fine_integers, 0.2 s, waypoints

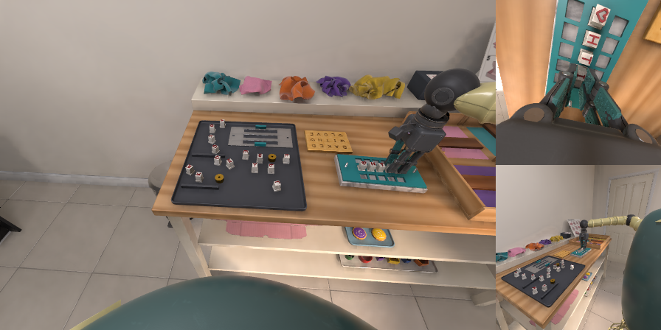R 689 -210 892, 0 0 -100, 97 26 0, 15. Camera 124 29 1353, 63 26 -73, 37 -93 0
68871,-20975,89214,19108,24893,-22,1501

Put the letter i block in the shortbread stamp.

68853,-20945,89083,19112,24911,-41,3001
